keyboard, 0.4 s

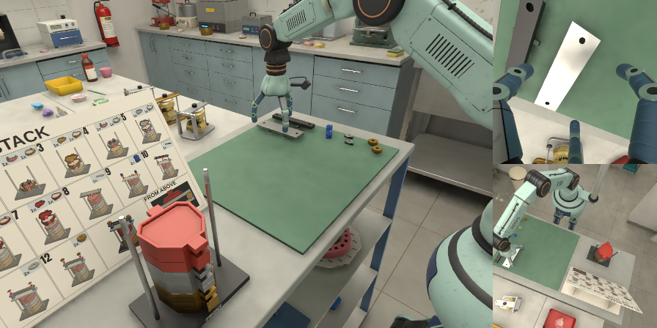R 75 411 911, 0 100 -1, -68 0 -74, 124, tips 0 -70 147, 61 35 147, -61 35 147. Base. Camera 476, -3 53 84, 100 5 0

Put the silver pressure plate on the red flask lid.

> d1 f9 w2
